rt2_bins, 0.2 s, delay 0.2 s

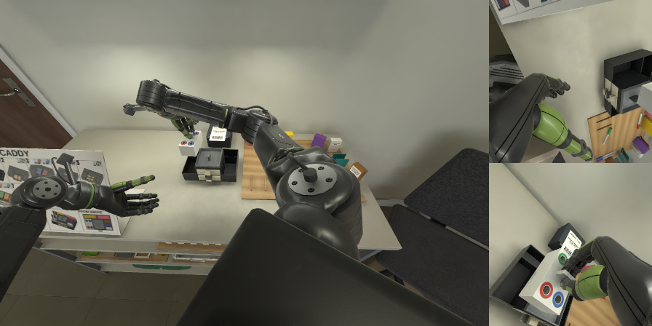R 523 -409 211, -20 -9 -98, 51 -86 -3, 2, tips 16 38 124, 24 56 125, 7 54 125, -10 43 56, -22 42 51. L 464 -178 179, -46 -85 -24, -28 -12 95, 96, tips 15 12 123, 21 -106 124, 4 -106 125, -13 -107 122, -28 -104 102. Base. Head -58 47. Camera 66 -71 621, 36 -58 -73, -85 -53 0

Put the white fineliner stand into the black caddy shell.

0 130 131 106 126 130 129 255 128 128 128 128 128 128 128 128 128 128 128 128 128 128 128 128 127 128 128 128 128 0 128 128 128 128 128 128 128 128 128 128 128 128 128 128 128 128 128 128 128 128
